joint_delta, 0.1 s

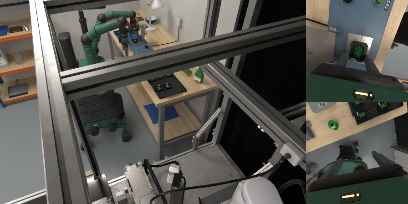R joints 8 -11 1 85 0 106 -7, 320 -226 1169, 0 0 -100, 0 -100 0, 110. L joints 34 24 25 78 -8 80 -93, 508 320 984, 1 -4 -100, -99 -11 0, 54. Torso joints 498. Base. Camera 91 -1890 2148, 19 71 -68, 96 -27 -1

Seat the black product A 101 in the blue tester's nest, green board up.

R500500500500500500500500 L500502499509500489500490 B500500500
